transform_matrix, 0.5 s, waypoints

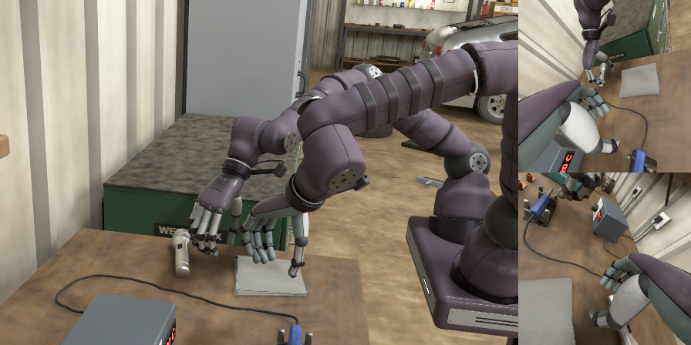R 643 199 962, 1 0 -100, 45 89 0, 48, tips 15 10 139, 21 74 140, 4 74 140, -13 74 136, -27 77 121. L 510 385 1035, 0 0 -100, -70 71 0, 47, tips 15 -11 139, 21 -73 140, 4 -74 140, -12 -75 136, -27 -77 121. Camera 483 1233 1482, 8 -94 -32, -99 -11 7
right matrix: -0.892 0.451 0.006 0.643 0.451 0.892 0.000 0.199 -0.005 0.003 -1.000 0.962; gripper: 0.048; thumb: 0.015 0.010 0.139; index: 0.021 0.074 0.140; middle: 0.004 0.074 0.140; ring: -0.013 0.074 0.136; little: -0.027 0.077 0.121
left matrix: -0.709 -0.705 0.002 0.510 -0.705 0.709 -0.001 0.385 -0.001 -0.002 -1.000 1.035; gripper: 0.047; thumb: 0.015 -0.011 0.139; index: 0.021 -0.073 0.140; middle: 0.004 -0.074 0.140; ring: -0.012 -0.075 0.136; little: -0.027 -0.077 0.121

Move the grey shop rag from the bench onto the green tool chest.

right matrix: -0.999 -0.046 0.000 0.588 -0.046 0.999 -0.004 0.220 0.001 -0.004 -1.000 0.963; gripper: 0.049
left matrix: -0.709 -0.705 0.002 0.510 -0.705 0.709 0.000 0.385 -0.001 -0.002 -1.000 1.035; middle: 0.004 -0.073 0.141; ring: -0.012 -0.074 0.136; little: -0.027 -0.076 0.121
